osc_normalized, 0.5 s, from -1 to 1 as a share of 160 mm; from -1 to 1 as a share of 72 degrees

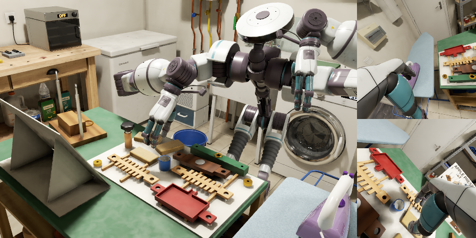R 747 -157 115, 0 -20 -98, 100 0 0, 56, tips 21 20 153, 30 96 155, 6 97 154. L 515 252 286, 0 0 -100, -94 -34 0, 119, tips 21 14 152, 30 -130 154, 6 -130 154. Camera 1583 394 684, -78 -44 -44, -50 87 3

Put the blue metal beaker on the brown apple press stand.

[0.100, 0.243, -0.222, -0.007, -0.001, 0.005, 0.06, 0.000, 0.000, 0.000, 0.000, 0.000, 0.000, 0.000, 0.000, 0.000, -0.001, 0.001, 0.000, 0.000, 0.000, 0.000, -1.00, 0.000, 0.000, 0.000, 0.000, 0.000, 0.000, 0.000, 0.000, 0.000]
